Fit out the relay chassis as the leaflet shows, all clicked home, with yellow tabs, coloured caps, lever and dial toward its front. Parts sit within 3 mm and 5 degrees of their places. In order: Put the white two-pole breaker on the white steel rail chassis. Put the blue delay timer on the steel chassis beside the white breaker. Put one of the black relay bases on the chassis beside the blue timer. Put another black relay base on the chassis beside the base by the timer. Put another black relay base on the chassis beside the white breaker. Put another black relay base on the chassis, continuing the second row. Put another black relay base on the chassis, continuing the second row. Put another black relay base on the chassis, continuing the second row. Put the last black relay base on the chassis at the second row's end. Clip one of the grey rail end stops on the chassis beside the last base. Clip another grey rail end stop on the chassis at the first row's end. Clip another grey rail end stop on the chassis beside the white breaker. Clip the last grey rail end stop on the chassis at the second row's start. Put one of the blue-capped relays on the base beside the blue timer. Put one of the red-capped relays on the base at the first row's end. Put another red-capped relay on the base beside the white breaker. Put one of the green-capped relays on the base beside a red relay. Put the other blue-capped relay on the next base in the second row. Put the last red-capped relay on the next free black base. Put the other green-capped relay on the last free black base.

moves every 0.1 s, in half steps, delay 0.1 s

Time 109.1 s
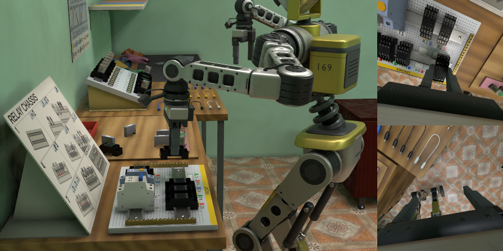C515 R557570754500600500557500582110e619544776 L491597558494600500486499599028e563549537

L515510450499512503500e533500503
L509518469498508501500e517504502
L504528482498504501500e508508503
L501528493
L499524498
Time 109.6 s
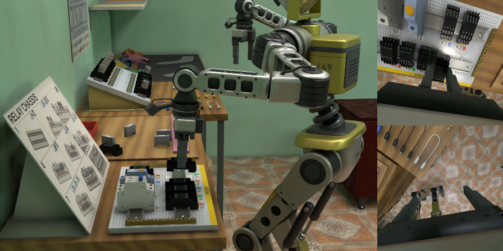C515 R557569754500600500557500582110e619544776 L495602546492600500496500600028e571551538

L498518501
L498512501
L498506501
hold
hold
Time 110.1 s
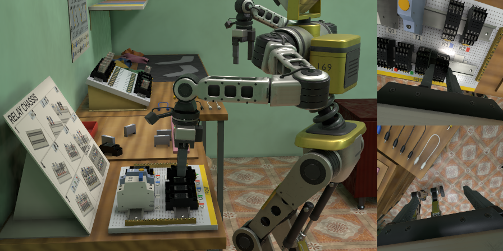C515 R557569754500600500557500582110e619544776 L494606546491600499496500600028e571551538

L498500501
hold
hold
hold
L501508502
L499514503501500502500
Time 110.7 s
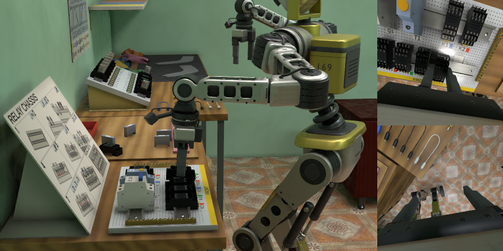C515 R557569754500600500557500582110e619544776 L494606546491600499496500600028e571551538

L496510500
L493502499502500499500
L494504501501500493500
L496506502501500488500
L498510501499500489500
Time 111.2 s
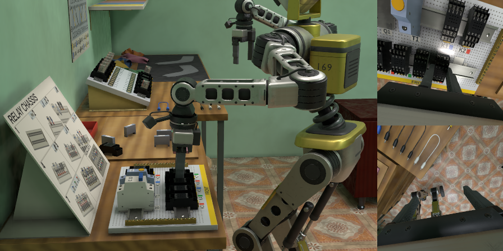C515 R557569754500600500557500582110e619544776 L493609546495600501496499600028e567551537

L502512499499500494500
L503510501501500497500
L501512502e501510502
L501506502
L501500502
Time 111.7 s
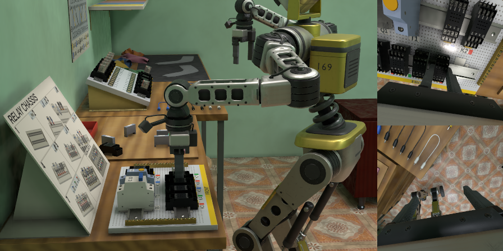C515 R557569754500600500557500582110e619543776 L493610546499600500496500600028e565551537

L501498502
hold
hold
L501500502502500499515
L501502502502500499508
hold
